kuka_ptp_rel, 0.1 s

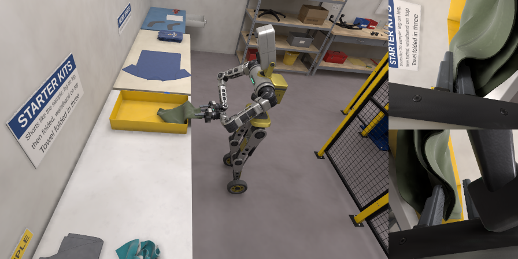R joints 51 26 -114 101 -51 -84 26, 453 -38 922, 98 21 1, 0 0 100, 29. L joints 55 22 -111 98 -35 -92 24, 495 67 928, 100 4 -7, -7 0 -100, 4. Torso joints 487. Base. Camera 645 1373 2010, -8 -72 -68, -99 2 11

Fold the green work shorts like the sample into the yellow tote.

R: PTP_REL {A1 -0.02, A2 -0.09, A3 0.02, A4 -0.19, A5 0.02, A6 0.07, A7 0.07}
L: GRIP(4.8)
